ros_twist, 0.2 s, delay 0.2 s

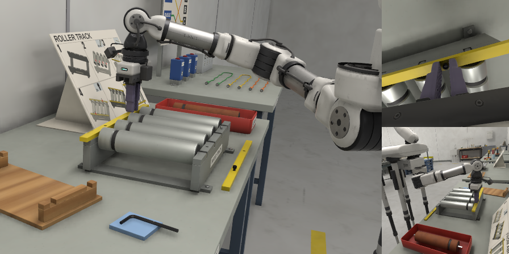R 792 -186 101, 0 -1 -100, -6 -100 1, 14. Base. Camera 353 880 377, 24 -93 -27, -96 -27 9

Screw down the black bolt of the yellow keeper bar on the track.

twist: {linear: {x: 0.000, y: 0.000, z: 0.000}, angular: {x: 0.00, y: 0.00, z: -0.09}}
gripper: {position: 0.000}
cmd_vel: {linear: {x: 0.000, y: 0.000}, angular: {z: 0.00}}
